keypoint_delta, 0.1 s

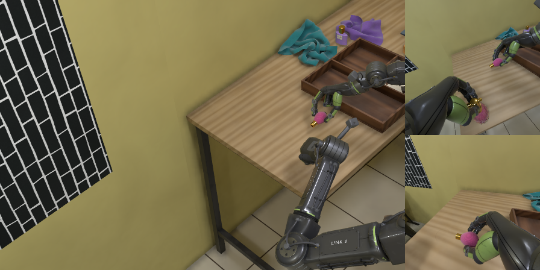R 228 1405 1504, -46 78 -43, -68 0 73, 30, tips 16 25 124, 24 69 125, 6 70 125, -10 43 56, -22 42 51. L 201 1379 1287, 27 93 25, 68 0 -73, 13, tips 16 -36 123, 23 -64 125, 5 -63 124, -10 -43 56, -22 -41 51. Base. Camera 1484, -8 69 72, 99 12 0

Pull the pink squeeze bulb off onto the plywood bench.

R492516520491501513512501491t502520494i498490498m500491497r500500500l501499501 L500500500491500509509500490t502474488i498515495m500514493r500500500l500500500 B500500500
